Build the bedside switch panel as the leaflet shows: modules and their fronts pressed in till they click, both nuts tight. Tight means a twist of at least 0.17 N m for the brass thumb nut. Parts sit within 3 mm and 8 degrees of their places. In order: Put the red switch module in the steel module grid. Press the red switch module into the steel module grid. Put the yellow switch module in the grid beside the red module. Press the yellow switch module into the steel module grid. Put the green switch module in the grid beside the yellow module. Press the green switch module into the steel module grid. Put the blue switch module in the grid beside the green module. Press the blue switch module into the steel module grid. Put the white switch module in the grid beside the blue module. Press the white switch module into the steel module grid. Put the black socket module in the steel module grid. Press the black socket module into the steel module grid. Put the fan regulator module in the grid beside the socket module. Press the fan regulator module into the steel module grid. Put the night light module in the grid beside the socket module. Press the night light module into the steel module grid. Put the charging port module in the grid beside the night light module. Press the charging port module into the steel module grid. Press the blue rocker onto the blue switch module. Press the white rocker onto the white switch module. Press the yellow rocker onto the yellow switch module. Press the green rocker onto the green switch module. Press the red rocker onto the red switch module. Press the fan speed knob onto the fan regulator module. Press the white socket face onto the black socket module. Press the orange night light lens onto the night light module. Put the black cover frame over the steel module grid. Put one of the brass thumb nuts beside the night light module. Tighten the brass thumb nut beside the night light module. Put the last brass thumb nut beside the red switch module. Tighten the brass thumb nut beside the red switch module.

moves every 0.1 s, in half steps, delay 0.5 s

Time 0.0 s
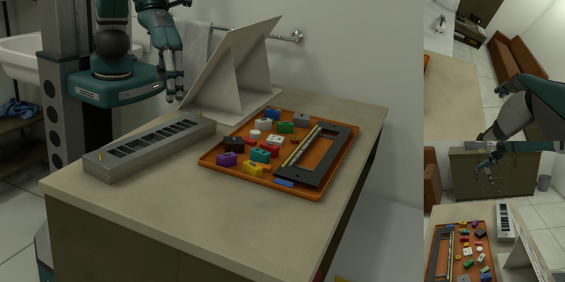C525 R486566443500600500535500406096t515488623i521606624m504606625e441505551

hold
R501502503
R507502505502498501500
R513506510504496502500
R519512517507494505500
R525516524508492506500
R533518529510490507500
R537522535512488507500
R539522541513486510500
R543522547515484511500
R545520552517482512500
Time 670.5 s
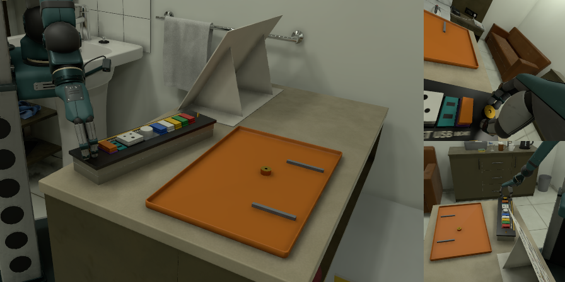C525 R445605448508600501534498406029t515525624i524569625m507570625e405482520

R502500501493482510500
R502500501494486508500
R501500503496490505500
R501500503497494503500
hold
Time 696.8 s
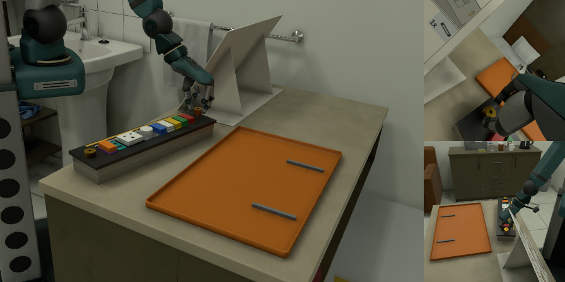C525 R500603512500600500594500465009t514530624i515564625m506545562e420482538

R498498499
hold
R500498500
hold
hold
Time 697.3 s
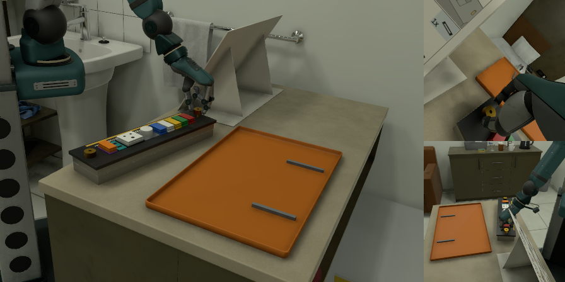C525 R500603512500600500594500465009t516530624i515564625m506545562e420482538

hold
hold
R500500500
hold
R500502500
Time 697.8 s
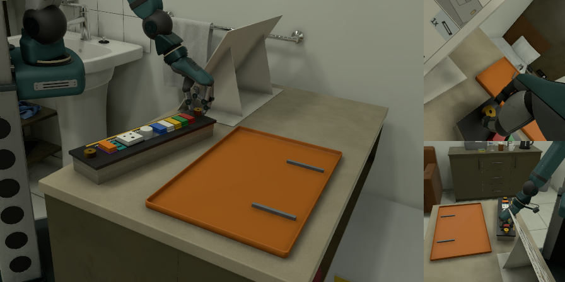C525 R500603512500600500594500465009t516531624i515564625m506545562e420482538

Rt500511497i502488496
R500502500
R500502500
R500502500
R500502500
R502502501
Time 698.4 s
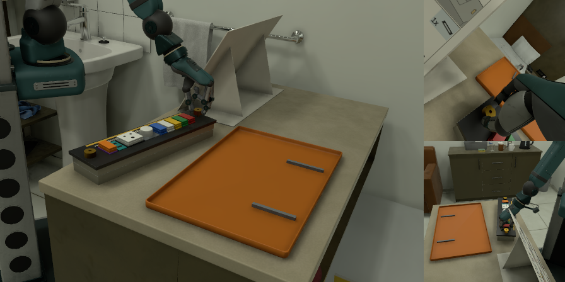C525 R500604512500600500594500465009t516531624i515564625m506545562e421482538

R502502501
R500502500
R500502500
hold
R501504498
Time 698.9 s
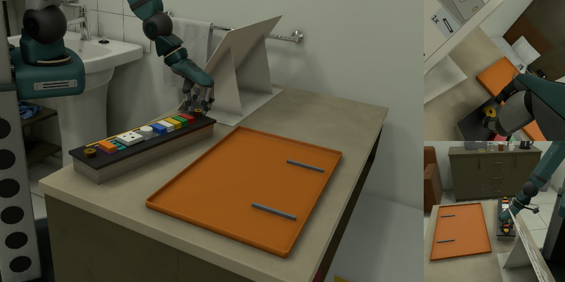C525 R500604512500600500594500465009t515530624i515564625m506545562e421482538

hold
R500500500
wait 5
Rt501511497i502490497
Rt500501499i500499499m500500502
Rt500495500i500505500
Rt497496500i503504500m500500503
Rt491499500i509501500
Rt487504500i513496500m500500502
Rt487507500i512493500m500500502
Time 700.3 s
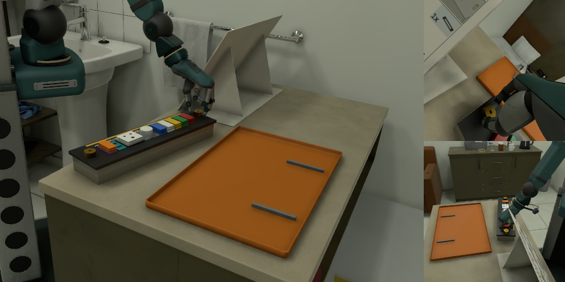C525 R501605512500600500594500465010t515530624i516564625m506545562e422482538

Rt494508500i506493500
Rt502510500i499491499
Rt508511499i494489497m500500501
Rt509511499i493489497
Rt510506499i495492497
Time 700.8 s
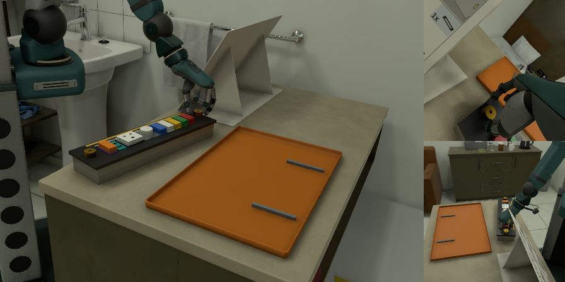C525 R501605512500600500594500465012t504528624i527565625m506545566e422482538

Ri495492497m500500501
Rt511506498i495492496
Rt511507498i494492496
Rt512508497i494492496
Rt512509497i494491496
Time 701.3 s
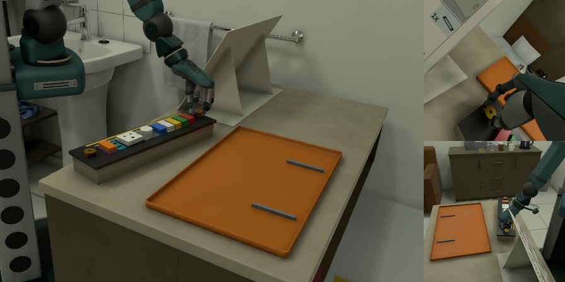C525 R501605512500600500594500465001t502536624i528558625m506545568e422482538

Rt511511497i494490497
Rt510512497
hold
Rt503498499i499502499
Rt502495499i500505499
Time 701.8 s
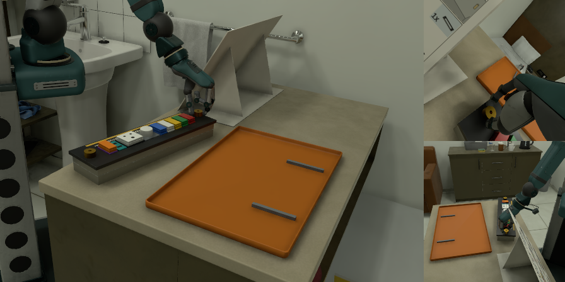C525 R501605512500600500594500466006t507532624i523561625m506545569e422482538

Rt499496499
Rt493498500i505502500
Rt487503500i512497500
Rt485507500i514493500
Rt490508500i510492500
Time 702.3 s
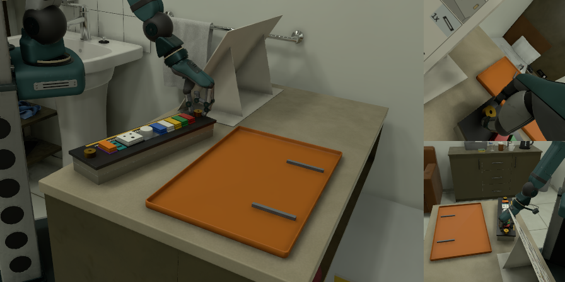C525 R501605512500600500594500466010t516529624i515564625m506545569e422482538

Rt498509500i502492499
Rt506511499i495490498
Rt509511499i493489497
Rt510507500i495491498
Rt510506499i495492497
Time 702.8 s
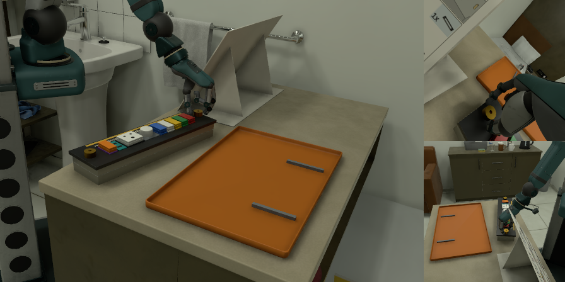C525 R501605512500600500594500465011t504528624i527565624m506545569e422482538

Rt510507499
Rt511507498i494492496
Rt512508497i494492496
Rt513509497i494491496
Ri494490496
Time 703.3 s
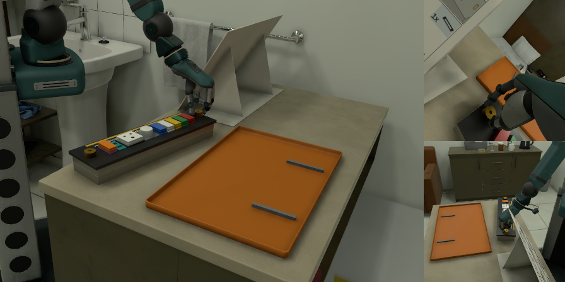C525 R501605512500600500594500465001t503535624i527558625m506545569e422482538

Rt511511496
hold
Rt505499499i499501500
Rt503496500i499504500
Rt502496500i499504500
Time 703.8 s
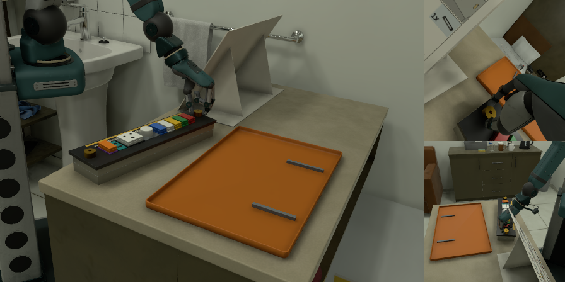C525 R501605512500600500594500466007t508531624i521562625m506545569e422482538

Rt497498500i503502500
Rt490501500i510499500
Rt485505500i514495500
Rt487507500i513493500
Rt494509500i505492499
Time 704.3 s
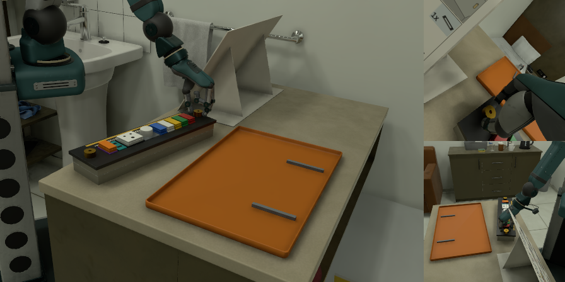C525 R501605512500600500594500466013t515528624i515565625m506545569e422482538

Rt503510499i497490498
Rt509512499i493489497
Rt511507500
Ri495492497
Rt510506499i495492497
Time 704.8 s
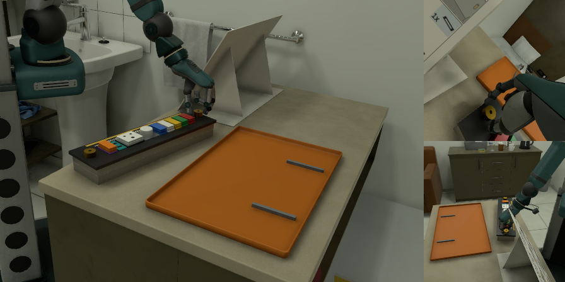C525 R501605512500600500594500466008t500531624i531562625m506545569e422482538

Rt510507498i495492497
Rt510508497i494492496
Rt511508497i494491496
Rt510509496i494491496
Rt510510496i496490496
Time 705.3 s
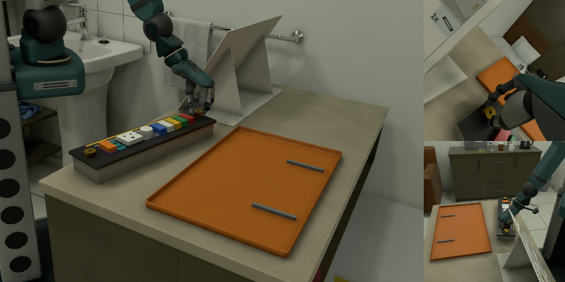C525 R501605512500600500594500466002t504535625i527559625m506545569e422482538

hold
Rt503499500i498501500
Rt502496500i499503500
Rt502495500i499505500
Rt499496500i501503500
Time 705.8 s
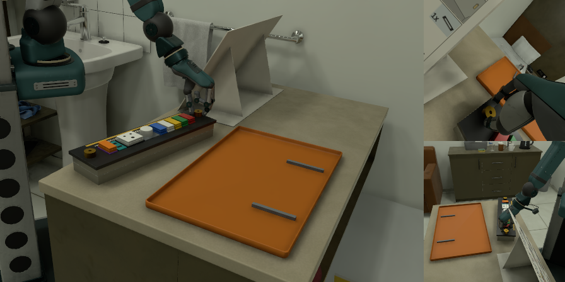C525 R501605512500600500594500466007t511531624i519563625m506545569e422482538

Rt492499500i507501500
Rt486503500i512496500
Rt485507500i513493500
Rt491508500i508492500
Rt500510500i501492499
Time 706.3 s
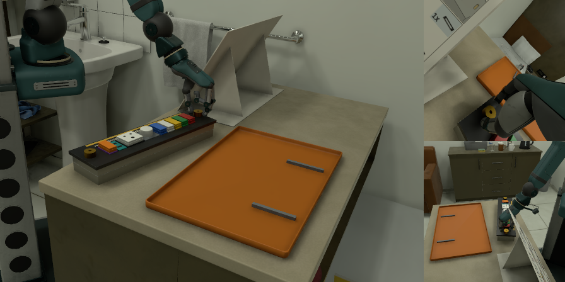C525 R501605512500600500594500466014t516527624i515567625m506545569e422482538

Rt507512499i495489497
Rt510511498i494489496
Rt510506499i495492497
Ri495493497
Rt510506499i494493497
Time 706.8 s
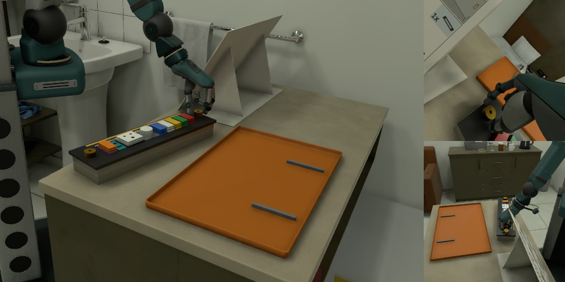C525 R501605512500600500594500466005t499532624i530560625m506545569e422482538

Rt511507498i494493497
Rt511507497i494492496
Rt511509497i494491496
Rt511510496i495490496
Rt510511497
